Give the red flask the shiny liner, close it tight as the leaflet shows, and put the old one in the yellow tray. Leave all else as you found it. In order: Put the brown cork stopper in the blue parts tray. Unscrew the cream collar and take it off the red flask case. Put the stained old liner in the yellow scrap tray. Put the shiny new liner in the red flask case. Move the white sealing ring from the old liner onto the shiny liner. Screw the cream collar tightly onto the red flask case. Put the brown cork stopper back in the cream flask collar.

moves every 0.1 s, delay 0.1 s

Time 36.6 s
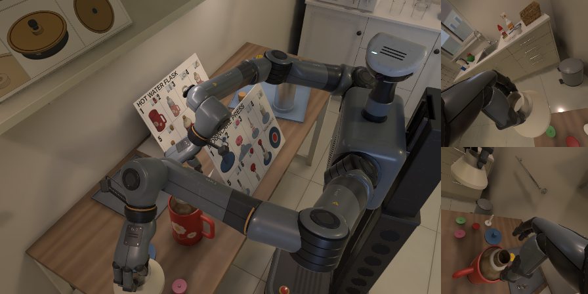C545 R471692409500600499405500468080t516499623i528595625m506595625r487540567e542652492 L452681336500600499516501599042t518483623i526423625m506425624r486457556e543639331

hold
hold
hold
R500512501t500506500i500495500m500494500
R500524501t500512500i499490500m500489500
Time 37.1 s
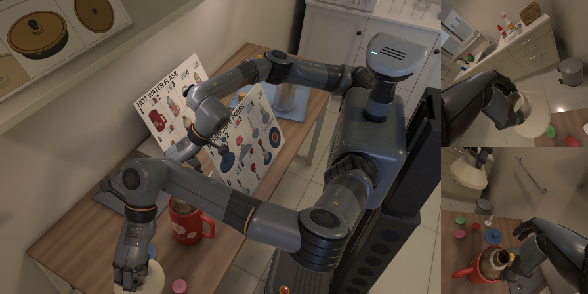C545 R471692409500600499405500468080t516499623i528595625m506595625r487540567e542653492 L452681336500600499516501599042t516483623i526423625m506424624r486457556e543639331

R499530501t500512500i499489500m500488500
R499528501t500512500i499489500m500488500
R500520500t500511500i499489500m500488500
R501513500t500510500i499489500m500488500 Lt505462488
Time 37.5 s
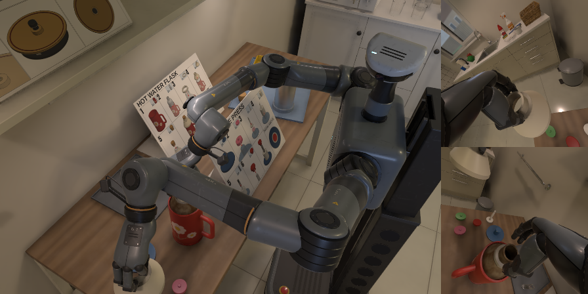C545 R471704409500600499405500468051t516513624i527581625m506580625r487540567e541658493 L452681336500600499516501599042t516483623i526423625m506424624r486457556e543639331

R501506500500499500500t500509500i499488500m500488500
R500502500500498500500t500509500i499489500m500495500
R500499501500499500500t500497500i500497500m500500499
R500499501500501500500t501513497i500494498m500494497r500500499
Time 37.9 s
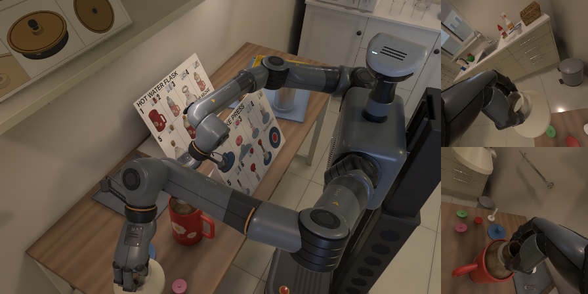C545 R471706409500600499406500466035t516519624i526570626m506570625r487540567e541658494 L452681336500600499516501599042t516483623i526423625m506424624r486457556e543639331

R500499500t503528492i499487496m500487495r500500497
R500496500500499500500t503531491i499486496m500486496
R501482500t503526492i499487496m500488496r500500497
R501468500t503530491i499484495m500485495r500500497
